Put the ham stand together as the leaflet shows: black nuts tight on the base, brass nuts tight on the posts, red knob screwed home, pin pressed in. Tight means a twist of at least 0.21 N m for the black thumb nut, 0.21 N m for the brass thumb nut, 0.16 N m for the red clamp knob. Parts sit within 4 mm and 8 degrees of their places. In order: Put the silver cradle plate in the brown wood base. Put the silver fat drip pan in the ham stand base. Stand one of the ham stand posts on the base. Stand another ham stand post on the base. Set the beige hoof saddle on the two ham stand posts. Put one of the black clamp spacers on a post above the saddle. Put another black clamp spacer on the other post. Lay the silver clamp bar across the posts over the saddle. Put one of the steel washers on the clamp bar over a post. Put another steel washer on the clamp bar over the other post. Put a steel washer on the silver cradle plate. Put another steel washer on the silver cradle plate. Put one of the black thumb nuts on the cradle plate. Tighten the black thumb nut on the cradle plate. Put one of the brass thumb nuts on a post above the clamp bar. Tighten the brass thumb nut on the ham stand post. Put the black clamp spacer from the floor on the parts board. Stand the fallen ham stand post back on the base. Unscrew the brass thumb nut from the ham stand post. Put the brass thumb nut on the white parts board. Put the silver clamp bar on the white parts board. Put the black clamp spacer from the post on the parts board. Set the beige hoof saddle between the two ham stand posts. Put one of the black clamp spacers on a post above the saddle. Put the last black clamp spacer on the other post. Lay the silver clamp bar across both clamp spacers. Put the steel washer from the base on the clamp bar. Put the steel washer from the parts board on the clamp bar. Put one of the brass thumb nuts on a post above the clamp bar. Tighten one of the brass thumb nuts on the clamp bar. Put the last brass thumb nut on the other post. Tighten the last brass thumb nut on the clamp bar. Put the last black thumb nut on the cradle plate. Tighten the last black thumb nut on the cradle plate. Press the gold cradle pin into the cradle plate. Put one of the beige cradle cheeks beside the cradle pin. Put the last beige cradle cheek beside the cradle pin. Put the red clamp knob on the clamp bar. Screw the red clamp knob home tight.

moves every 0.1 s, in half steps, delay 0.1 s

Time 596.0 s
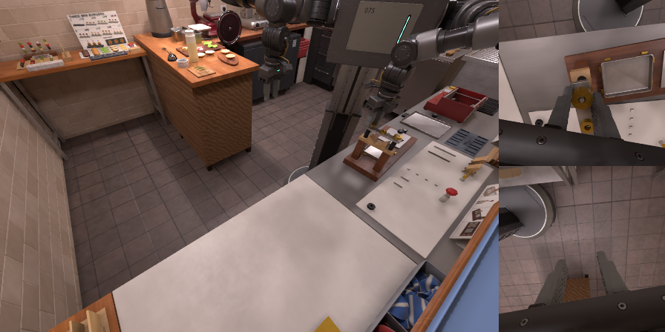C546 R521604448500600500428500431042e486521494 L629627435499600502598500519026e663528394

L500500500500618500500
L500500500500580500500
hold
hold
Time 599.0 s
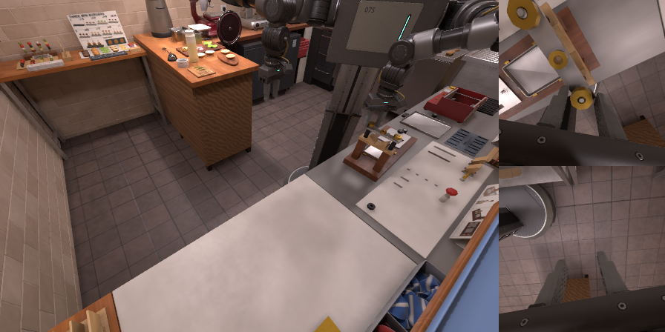C546 R521604448500600500428500431042e486521494 L628628435500600499400500496036e662529394

L503500499500374500500
L500498500500376500500
L500500500500376500500
L500500500502376501500e502502501
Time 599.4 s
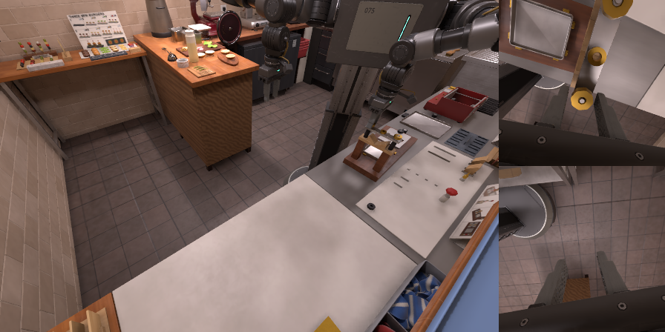C546 R521604448500600500428500431042e486521494 L629628435500600499436499423036e662529394

L500500500502374501500
L502500501500384500463
L502500501500420500500
hold
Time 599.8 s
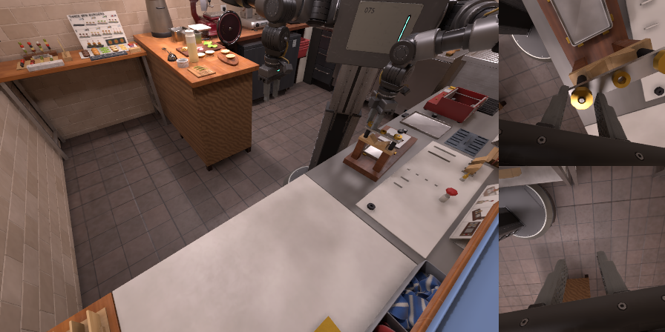C546 R521604448500600500428500431042e486521494 L629628435500600500512500401034e663530394

hold
L499500502500508500500
L499500502500546500500e497494501
L500500500500590500500
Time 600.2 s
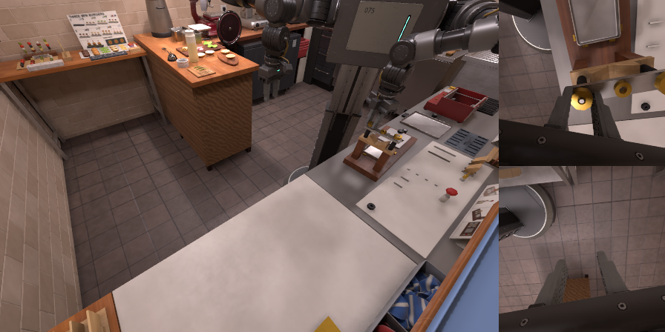C546 R521604448500600500428500431042e486521494 L629628435500600500527500404026e663530394

L500500500500618500500
L500500500500626500500
L499500502500626500500e497496501
L499500502500624500500
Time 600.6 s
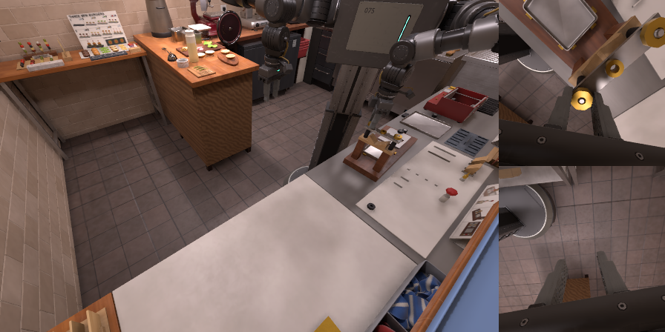C546 R521604448500600500428500431042e486521494 L629628435500600500459500409026e663530394

L499500502500624500500
L501500503500624500500e500496500
L501500503500624500500
L501500503500624500500
